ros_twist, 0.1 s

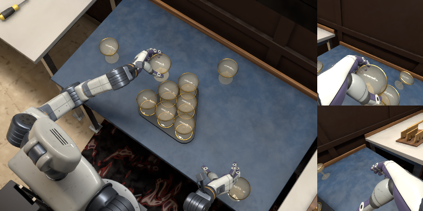R 457 -365 930, 55 53 -65, 69 -72 0, 96, tips 15 -12 123, 21 106 124, 4 106 125, -13 107 122, -27 101 104. L 614 63 1010, 52 -54 -67, -72 -70 0, 80, tips 15 -1 124, 21 -97 125, 4 -93 126, -13 -89 121, -28 -91 109. Base. Camera 39 -521 2560, 26 28 -92, 65 -76 -5

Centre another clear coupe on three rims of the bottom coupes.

right_twist: {linear: {x: -0.067, y: -0.226, z: -0.025}, angular: {x: 0.07, y: -0.06, z: -0.29}}
right_gripper: {position: 0.096}
right_thumb: {thumb_x: 0.000, thumb_y: 0.000, thumb_z: 0.000}
right_index: {index_x: 0.000, index_y: 0.000, index_z: 0.000}
right_middle: {middle_x: 0.000, middle_y: 0.000, middle_z: 0.000}
right_ring: {ring_x: 0.000, ring_y: 0.000, ring_z: 0.000}
right_little: {little_x: 0.000, little_y: 0.000, little_z: 0.000}
left_twist: {linear: {x: 0.016, y: -0.211, z: -0.006}, angular: {x: 0.00, y: 0.00, z: 0.00}}
left_gripper: {position: 0.065}
left_thumb: {thumb_x: 0.000, thumb_y: 0.000, thumb_z: 0.000}
left_index: {index_x: 0.000, index_y: 0.000, index_z: 0.000}
left_middle: {middle_x: 0.000, middle_y: 0.000, middle_z: 0.000}
left_ring: {ring_x: 0.000, ring_y: 0.000, ring_z: 0.000}
left_little: {little_x: 0.000, little_y: 0.000, little_z: 0.000}
cmd_vel: {linear: {x: 0.000, y: 0.000}, angular: {z: 0.00}}
